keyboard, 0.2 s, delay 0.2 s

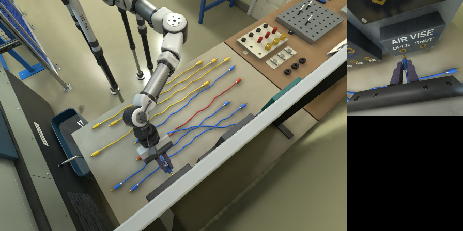R -26 679 116, 42 71 -56, -81 1 -59, 13. Base. Camera 769, -1 90 43, 100 1 0

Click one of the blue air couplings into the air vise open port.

> d1 s1 x13
